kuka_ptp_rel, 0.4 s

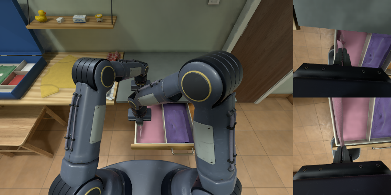R joints -45 45 -9 108 -15 40 50, 363 33 900, 1 0 -100, 0 -100 0, 3. L joints -25 58 -11 72 -11 58 26, 558 34 899, -1 0 -100, 1 -100 0, 2. Torso joints 529. Base. Head 0 52. Camera 49 1 1536, 61 0 -79, 0 -100 0

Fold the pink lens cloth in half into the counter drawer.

R: PTP_REL {A1 2.51, A2 1.46, A3 -1.25, A4 3.30, A5 -1.34, A6 -5.48, A7 -1.41}
R: GRIP(0.0)
L: PTP_REL {A1 -1.12, A2 4.31, A3 0.18, A4 -1.85, A5 0.24, A6 -2.08, A7 2.08}
L: GRIP(0.0)
